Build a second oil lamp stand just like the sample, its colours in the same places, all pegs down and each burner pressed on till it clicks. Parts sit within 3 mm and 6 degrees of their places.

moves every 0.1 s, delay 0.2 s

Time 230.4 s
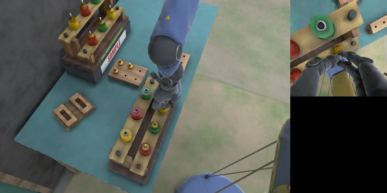C560 R523695354503599510579492561000t500491676i515514679m485505676e550554433

Rt500498500i500501500m500502500
Rt500497500i500503500m500503500
Rt500496500i500504500m500505500
Rt500490501i500508499m500509501
Rt500484501i500510499m500513502
Rt500488501i500506499m500512502
Rt500494501i500501500m500509502
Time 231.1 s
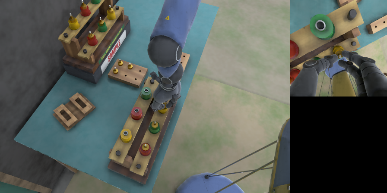C560 R523695354503599510579492560008t500485676i515520679m485511676e550554433

hold
R500494498
R500487498
R500477499m500501500
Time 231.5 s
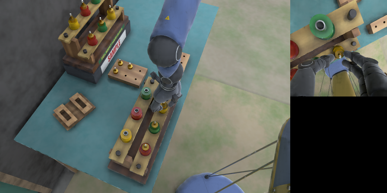C560 R523695354503599510579492560024t500476677i515523678m485521678e550554433

R498466501e510474504
R493459506500501500500
R484458513500502499500
R475467521499504499500
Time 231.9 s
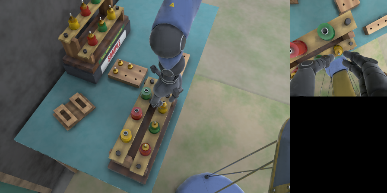C560 R522684355502599510579492560024t500476677i515523678m485522678e552547433

R467482529499505499500e518489508
R464498534499505499500e511500506
R464508535499506499500e506508505
R465515534499506500500e503512504
